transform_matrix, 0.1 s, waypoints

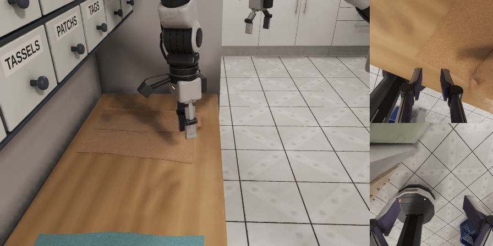R 679 -248 999, 0 0 -100, 0 -100 0, 96. L 412 358 926, -3 -1 -100, 94 -34 -2, 30. Camera -99 808 1326, 66 -57 -49, -66 -75 -2
right matrix: 1.000 0.000 -0.002 0.679 0.000 -1.000 0.000 -0.248 -0.002 0.000 -1.000 0.999; gripper: 0.096
left matrix: 0.344 0.938 -0.026 0.412 0.939 -0.345 -0.012 0.358 -0.020 -0.021 -1.000 0.926; gripper: 0.030

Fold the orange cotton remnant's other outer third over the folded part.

right matrix: 1.000 0.000 -0.001 0.679 0.000 -1.000 0.000 -0.248 -0.001 0.000 -1.000 0.999
left matrix: 0.253 0.967 -0.009 0.401 0.967 -0.253 -0.017 0.370 -0.019 -0.004 -1.000 0.927
